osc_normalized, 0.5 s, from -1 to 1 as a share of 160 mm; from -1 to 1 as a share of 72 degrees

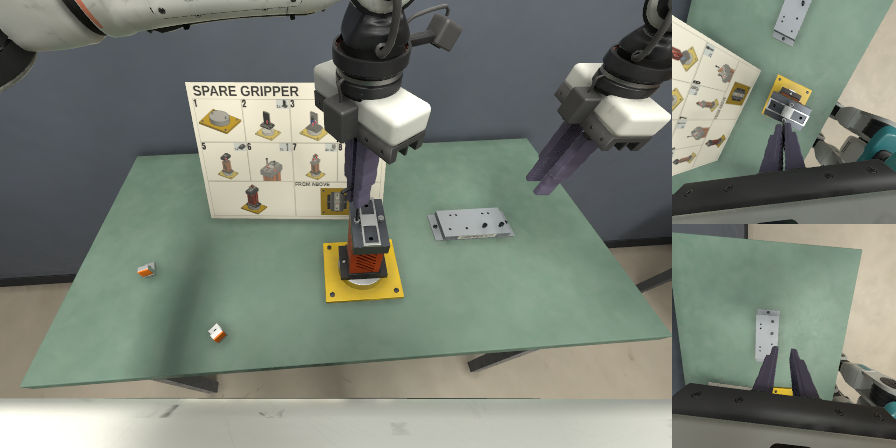R 481 -351 1011, 0 0 -100, -100 0 0, 22. L 415 -32 1050, 0 -1 -100, -80 -60 0, 4. Base. Head 0 54. Camera 142 0 1358, 58 0 -81, 0 -100 0

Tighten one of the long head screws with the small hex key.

[0.000, 0.000, 0.000, 0.000, 0.000, 0.000, 0.66, 0.003, 0.001, 0.026, 0.001, -0.001, 0.062, 1.00, 0.000, 0.000, 0.000, 0.000, 0.000]
